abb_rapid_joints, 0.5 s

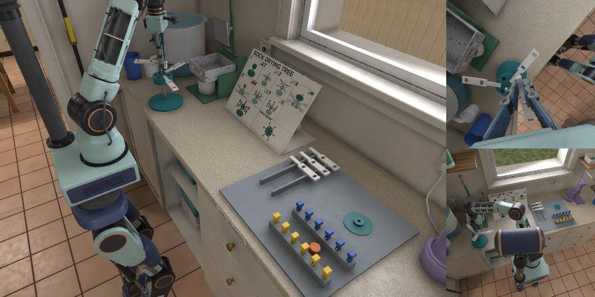R joints -12 31 49 85 -24 75 -80, 392 371 257, -1 0 -100, -60 -80 1, 13. Torso joints 430. Base. Camera -38 -853 793, 40 67 -63, 86 -52 0
MoveAbsJ [-12.4,31.4,48.7,84.9,-23.7,74.9,-79.8], vmax, fine, tool0;
g_MoveTo 12.8;
Set_torso [430.2];
Set_base [0.0,0.0,0.0];

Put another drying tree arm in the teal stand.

MoveAbsJ [-24.8,40.1,46.9,75.6,-28.5,76.5,-76.7], vmax, fine, tool0;
g_MoveTo 0.0;
